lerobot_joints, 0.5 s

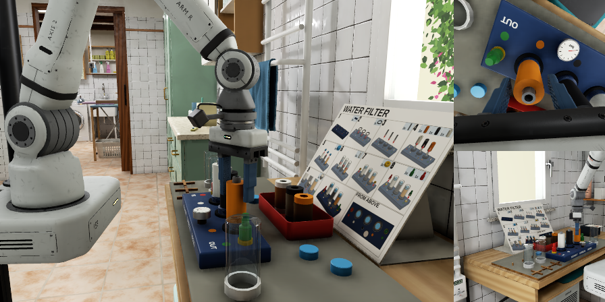R joints 17 18 122 0 41 -57, 468 -127 116, -1 0 -100, -65 76 0, 53. Torso joints 455. Base. Camera 422 -761 309, 4 98 -18, 100 -4 0
{"j1.pos": 17.2, "j2.pos": 17.7, "j3.pos": 121.5, "j4.pos": -0.2, "j5.pos": 41.1, "j6.pos": -57.2, "grip.pos": 48, "t1.pos": 455.0, "forward.pos": 0.0, "left.pos": 0.0, "turn_left.pos": 0.0}

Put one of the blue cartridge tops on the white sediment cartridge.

{"j1.pos": 14.3, "j2.pos": 12.1, "j3.pos": 117.5, "j4.pos": -0.3, "j5.pos": 50.5, "j6.pos": -63.3, "grip.pos": 44, "t1.pos": 455.0, "forward.pos": 0.0, "left.pos": 0.0, "turn_left.pos": 0.0}
